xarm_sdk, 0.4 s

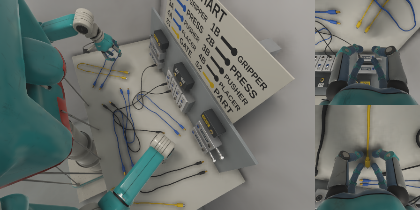R 378 -219 15, 15 8 -99, 26 96 12, 31, tips 0 -22 123, 23 0 123, 0 23 123, -23 0 123. L 332 280 162, 43 -1 -90, -64 70 -31, 31, tips 0 22 123, 22 0 123, 0 -22 123, -22 0 123. Base. Camera 237 -331 764, 26 40 -88, 91 -40 9
right.set_servo_cartesian([378.0, -219.4, 14.8, 173.1, 6.7, 163.8])
right.set_gripper_position(212)
right.move_thumb(0.0, -22.1, 122.6)
right.move_index(22.7, 0.0, 122.8)
right.move_middle(0.0, 22.8, 123.4)
right.move_ring(-23.0, 0.0, 123.2)
left.set_servo_cartesian([332.1, 279.7, 161.7, -161.0, 17.5, -131.9])
left.set_gripper_position(207)
left.move_thumb(0.0, 22.1, 123.0)
left.move_index(22.3, 0.0, 123.1)
left.move_middle(0.0, -22.0, 122.9)
left.move_ring(-22.0, 0.0, 123.5)
base.move(0.0, 0.0, 0.0)

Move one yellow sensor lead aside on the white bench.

right.set_servo_cartesian([377.4, -219.0, 13.9, 173.0, 6.6, 163.7])
right.set_gripper_position(144)
right.move_thumb(0.0, -17.6, 123.0)
right.move_index(17.3, 0.0, 123.2)
right.move_middle(0.0, 17.8, 123.4)
right.move_ring(-18.0, 0.0, 123.2)
left.set_servo_cartesian([332.5, 279.6, 161.6, -161.0, 17.5, -132.0])
left.set_gripper_position(210)
left.move_thumb(0.0, 22.7, 123.0)
left.move_index(22.4, 0.0, 123.2)
left.move_middle(0.0, -22.0, 123.3)
left.move_ring(-21.9, 0.0, 123.5)
